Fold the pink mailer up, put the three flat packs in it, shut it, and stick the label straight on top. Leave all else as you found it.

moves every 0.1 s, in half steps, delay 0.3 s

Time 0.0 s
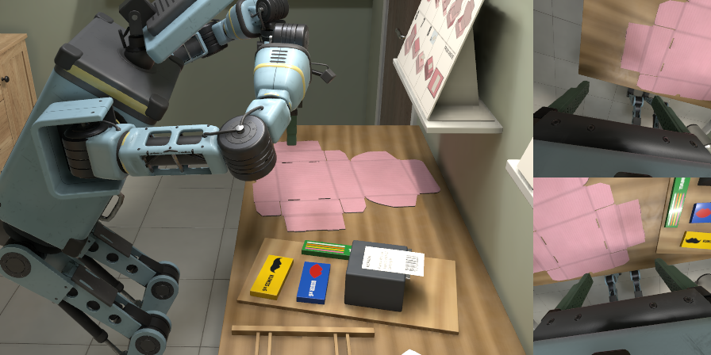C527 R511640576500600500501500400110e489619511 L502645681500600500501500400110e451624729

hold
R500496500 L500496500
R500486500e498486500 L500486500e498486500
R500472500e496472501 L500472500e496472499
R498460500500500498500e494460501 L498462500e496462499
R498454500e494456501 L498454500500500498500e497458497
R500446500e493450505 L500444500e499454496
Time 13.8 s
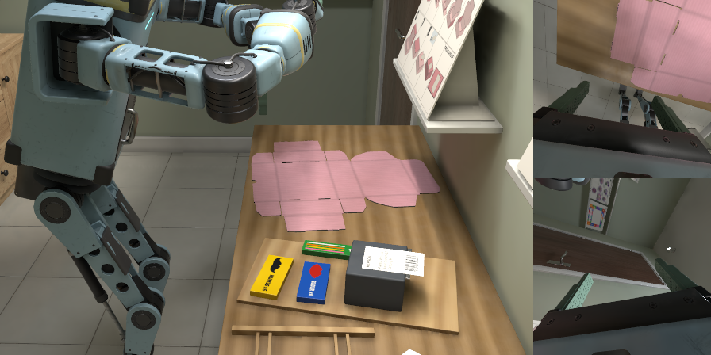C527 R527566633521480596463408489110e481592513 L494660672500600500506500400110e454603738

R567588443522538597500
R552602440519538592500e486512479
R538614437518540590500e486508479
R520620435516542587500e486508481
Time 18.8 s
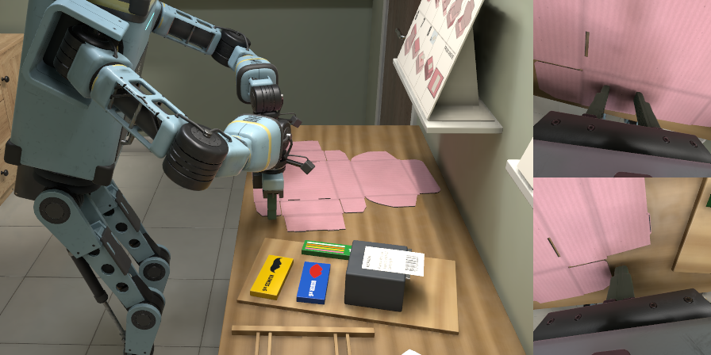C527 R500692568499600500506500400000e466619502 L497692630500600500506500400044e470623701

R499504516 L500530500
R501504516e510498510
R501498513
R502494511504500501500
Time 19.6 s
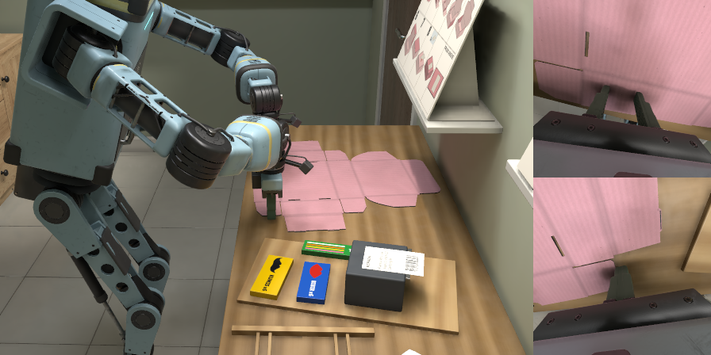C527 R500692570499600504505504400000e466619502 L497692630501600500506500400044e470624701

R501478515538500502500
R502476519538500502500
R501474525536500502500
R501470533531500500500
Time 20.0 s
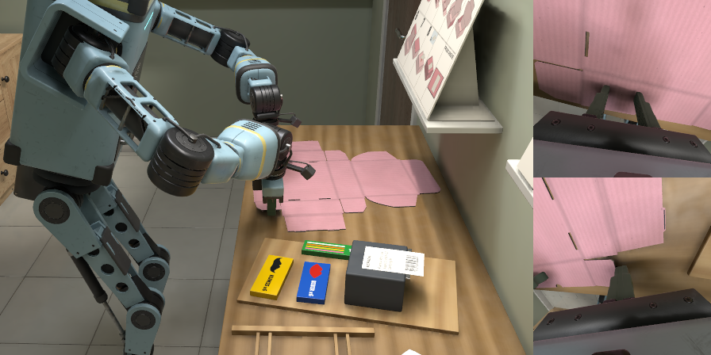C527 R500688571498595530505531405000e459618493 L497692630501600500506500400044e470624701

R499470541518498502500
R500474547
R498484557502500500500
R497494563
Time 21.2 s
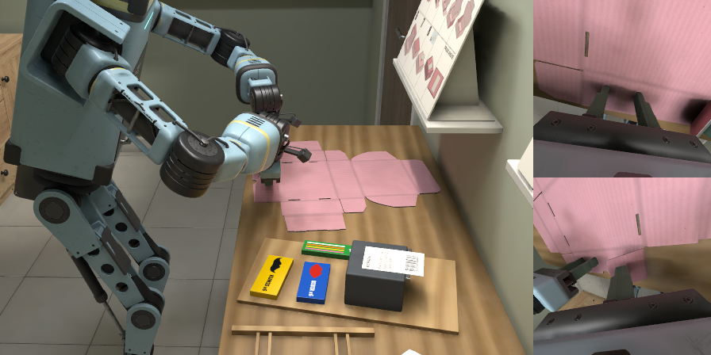C527 R498685599497587550505550413000e465625505 L497692630501600500506500400044e470623701

hold
R502502498
R503476484
R505446466
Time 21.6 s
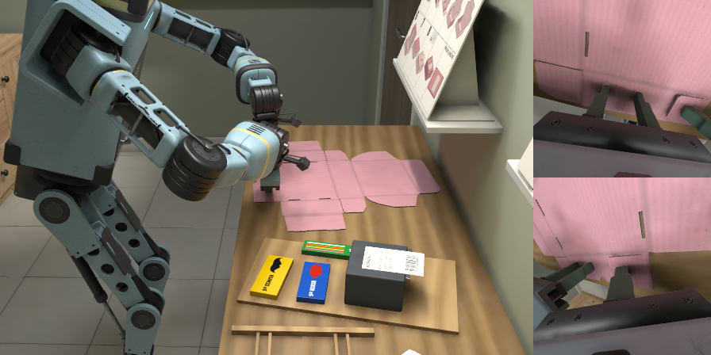C527 R498690601497587550505550413000e465627507 L497692630501600500506500400044e470623701

R509424449494500499500
R512424433485500501500e501442459 L502524500
R526446418477500501500e503442466 L504500501
R539476404471498500500 L514474501
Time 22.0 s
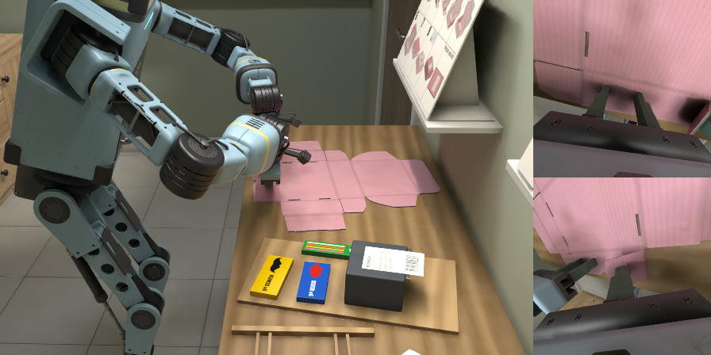C527 R498680594498588548505548412000e464621501 L497692630501600500506500400044e470623701

R550496398469498500500 L549468502
R558506402470500498500 L579482505
R562518409472500498500 L591498505e518480465
R567526414474500498500 L589504503e519482459
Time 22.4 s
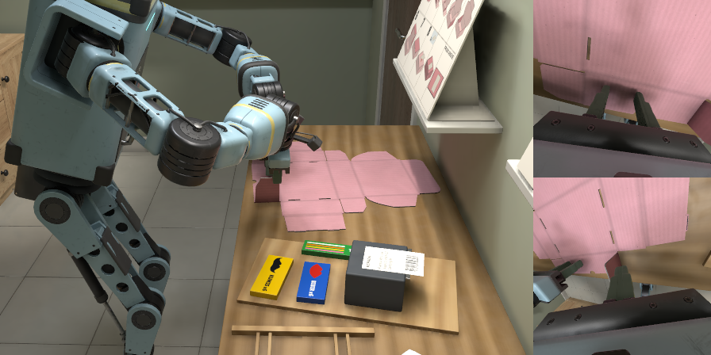C527 R506672574498595530506530405000e464611495 L502688630501600500506500400044e472621700

R567534418476500499500 L565516504
R559544427476500499500 L536526504
R539548451480500500500 L516518501
R519550478488500499500 L504508499
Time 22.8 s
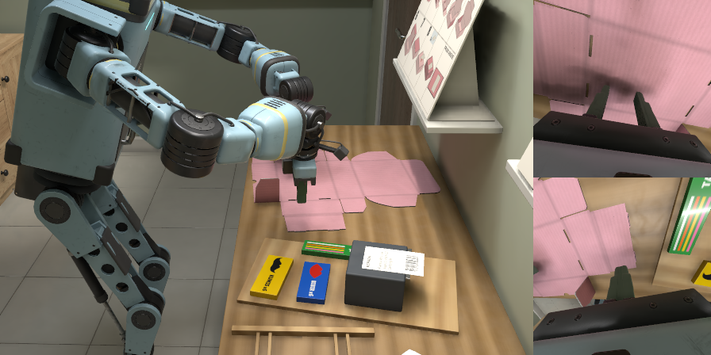C527 R521677555499599511506511401000e466609497 L520689631500600500506500400044e475618692

R506534493494500499500 L500504500
R500516498
hold
hold
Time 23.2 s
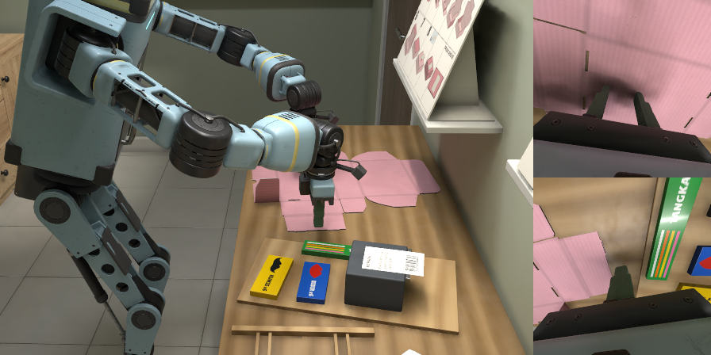C527 R526686548499600501506501400000e469612501 L522691631501600500506500400044e475619690

hold
R500502500
hold
R500504500
Re504494501 L500504500
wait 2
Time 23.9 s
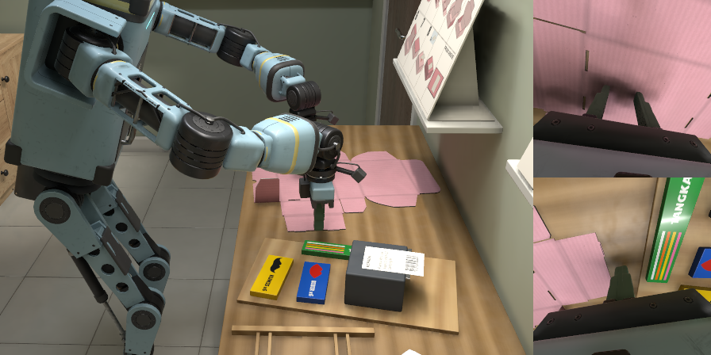C527 R527687548500600500506500400000e469612501 L522691631501600500506500400044e475619691

hold
R498522510 L500506502
R498540518 L500512502500502502500
R499536516498500500500 L500516502
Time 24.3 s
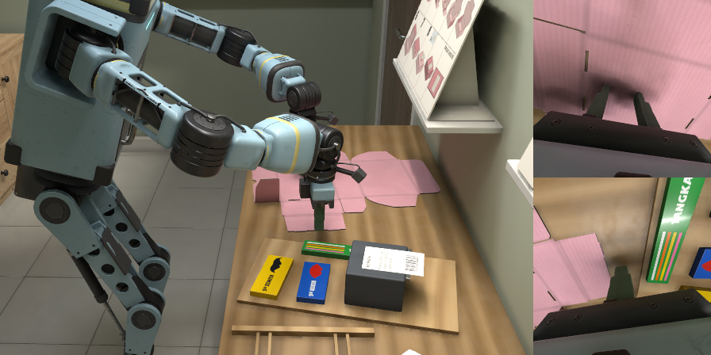C527 R527687548500600500506500400000e469612501 L522692631501600500506500400044e475619690

R502518511 L502520502
R500510510 L502526502
R501506515 L502530502
R500506518
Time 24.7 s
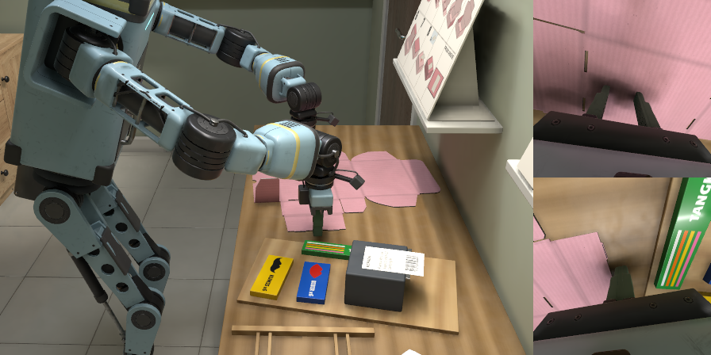C527 R526693551500600500506500400000e470615504 L522692631500600500506500400044e475620690

R502504519
R503500515 L502530502500500500500
R502494509504500501500
R502490509518500502500
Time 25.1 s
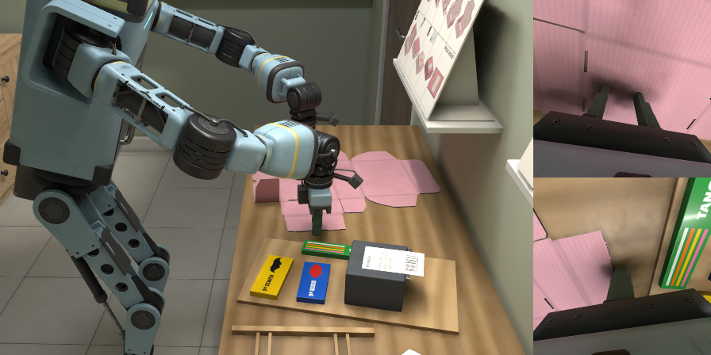C527 R526693553500600499506499400000e471615506 L522692631500600500506500400044e475620689

R502486509532498503500
R502484511538498502500
R501482513538500502500
R503480517538500502500
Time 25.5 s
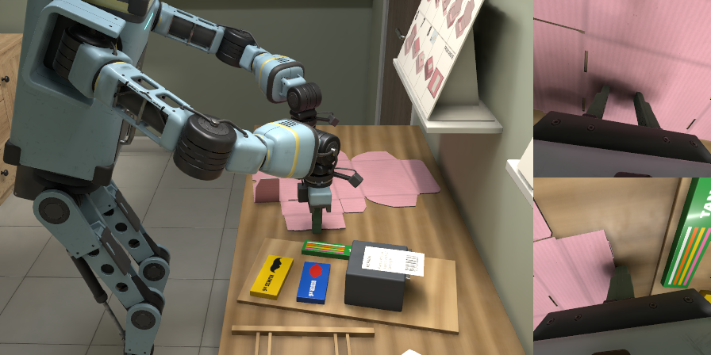C527 R526692553499600507505507400000e469615502 L522692631500600500506500400044e475620690

R501476523538500502500
R502470531534498503500
R502466539530498502500
R501468553520500502500e503496503
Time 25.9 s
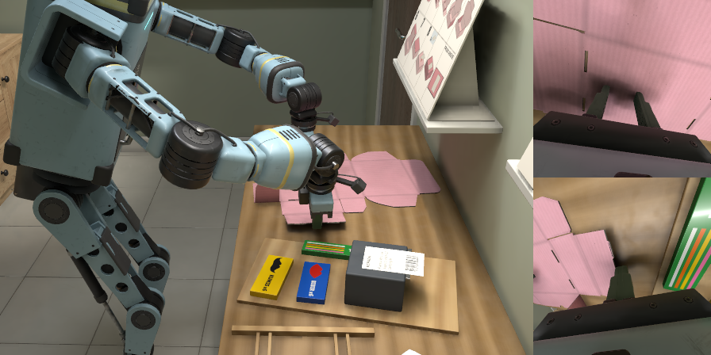C527 R526688554498594534505534406000e463616497 L522692631500600500506500400044e475620690

R499476563
R499490573
R499506573
R501512564
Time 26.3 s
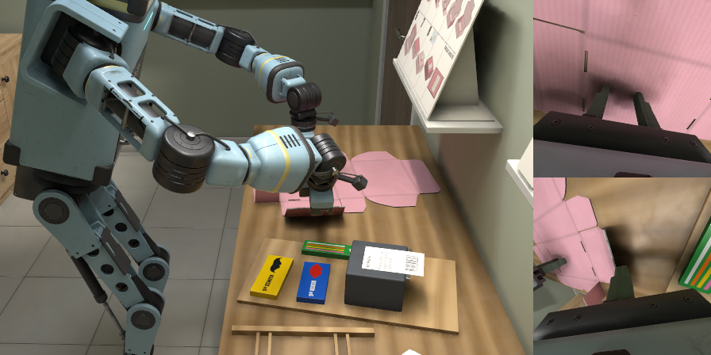C527 R525679562497587549505550413000e463615497 L522692631500600500506500400044e475620689

R499514551
R500512531
R502504509498498500500
R507478485490500500500
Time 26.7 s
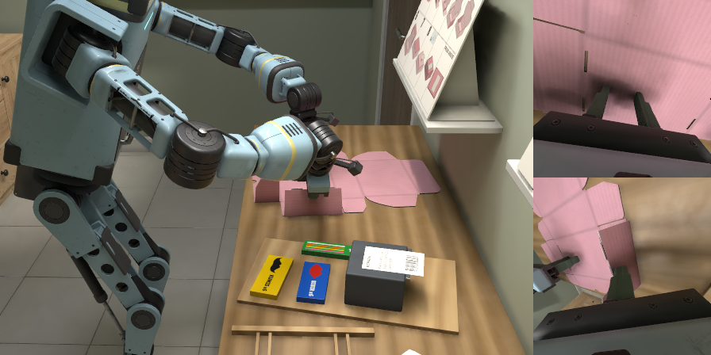C527 R524680576497587550505550413000e467618503 L522692631500600500506500400044e475620689

R513456470482500500500
R532452466476500499500
R552462468474500498500
R575482475472500498500e549466549
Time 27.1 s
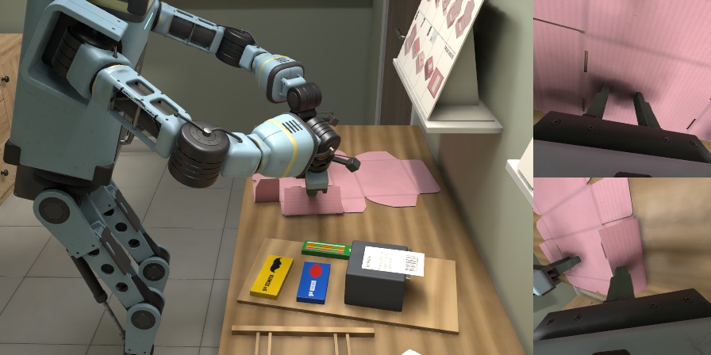C527 R525677576497589545505545411000e469615502 L522692631500600500506500400044e475620689

R589500484471500500500 L502526502
R590512491471500500500 L505502503
R579522494472500498500 L516476503501500496500
R550544496472500496500 L540468503500500482500
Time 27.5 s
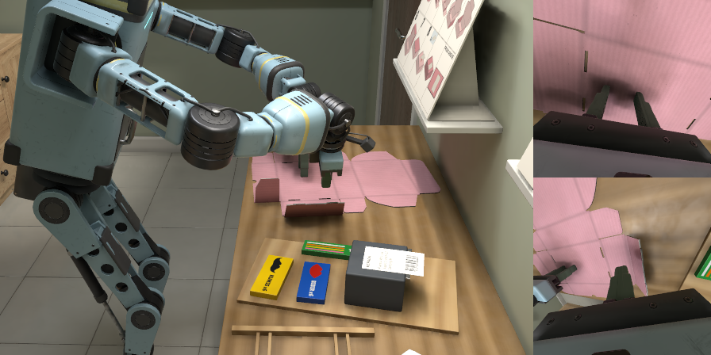C527 R537671570499596526506526404000e478609513 L522692631500600500506500400044e475620690

R517564497474500497500 L559478502501500467500
R502566500482500498500 L567496502502500464500e505488497
R500550502 L569500501501500465500
R500528500496500499500 L555512502502500474500
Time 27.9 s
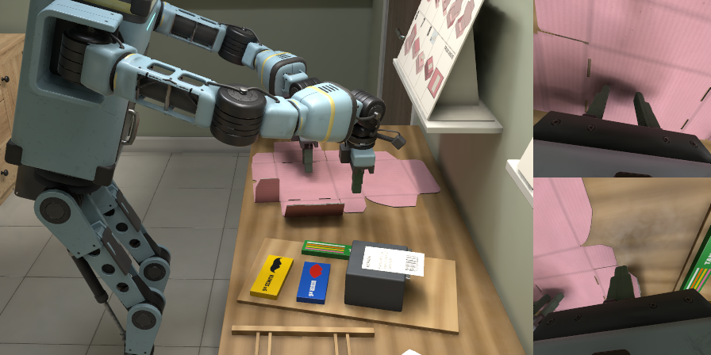C527 R551678569499600506506506400000e485609530 L528688632509600500506500400044e476617691

R498516500 L532524503502500482500
L514518501500500490500
L506510499
hold
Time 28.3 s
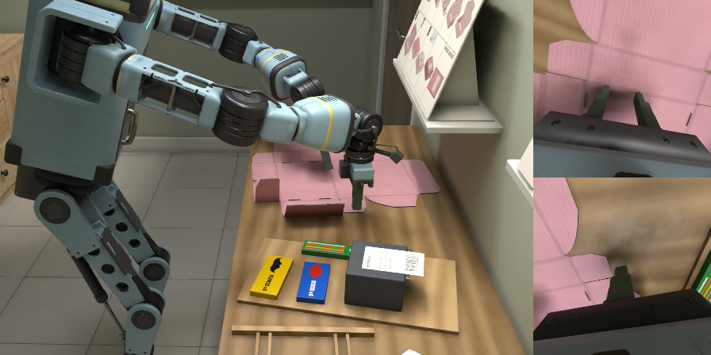C527 R551686569500600500506500400000e485612534 L541689632531595502506500400044e476617689

R500504500 L498504500
hold
hold
R499522506 L500508500
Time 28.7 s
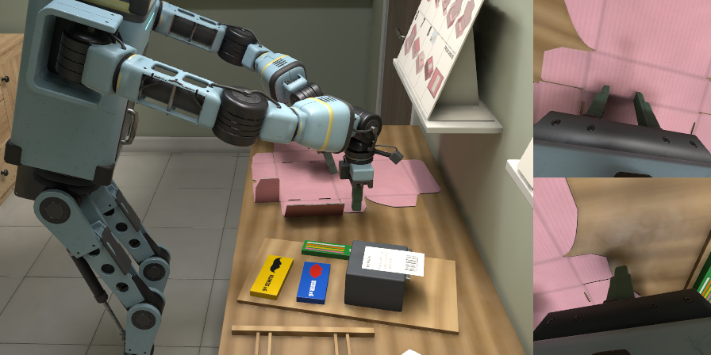C527 R551687569500600500506500400000e485612535 L543691632534594502506500400044e476618688

R499540512502500500500 L500514498
R499536512 L500518498
R500520510 L498520500
R500512510 L498526502
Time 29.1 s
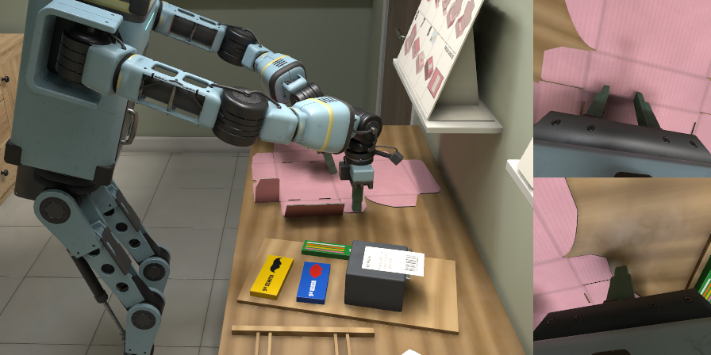C527 R550690570500600500506500400000e484614538 L542691632534594502506500400044e476619688

R501506513 L498530502
R501506513 L498532502
R503506513
R504500511
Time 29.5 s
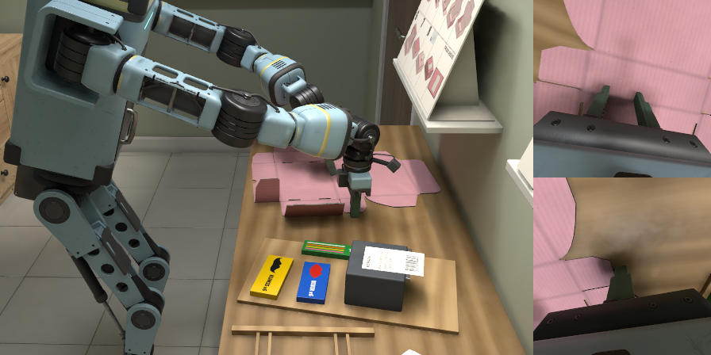C527 R550693572500600500506500400000e484615541 L543692632535594502506500400044e475619687

R502496511504500501500
R502490511516498501500
R502486511532498503500e494498460
R501484513538500502500
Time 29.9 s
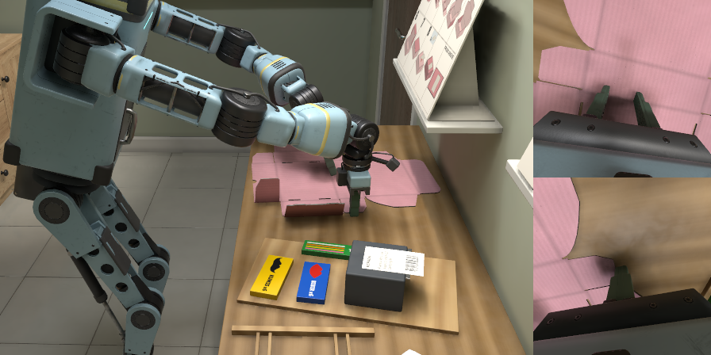C527 R550693573500600500505500400000e484616541 L543692632535594502506500400044e476619688

R503480515538500502500
R503478517538498502500
R502478521538498502500
R502474527536500504500
